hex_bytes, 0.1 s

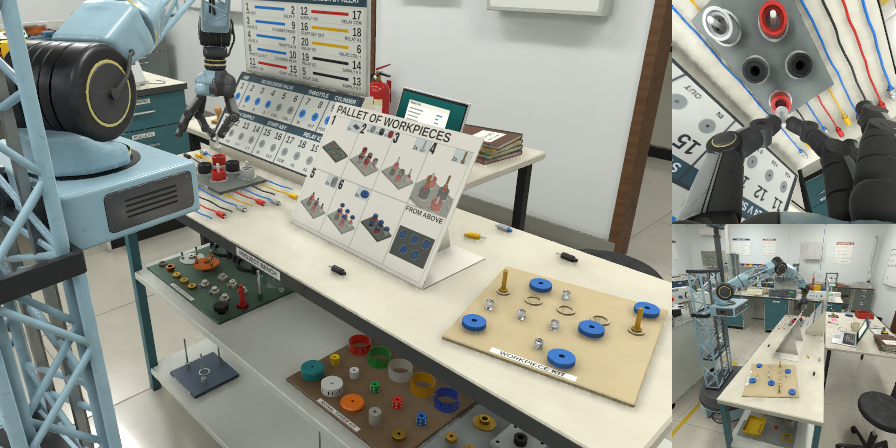R -352 447 1679, -8 100 -1, -100 -8 -5, 3, tips 0 -15 176, 30 101 174, 0 11 178, -30 100 174. Base. Camera 566, 0 41 91, 100 1 0

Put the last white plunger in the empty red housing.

7F680283B800800800FFF800800800800800800800800800800800800800800800
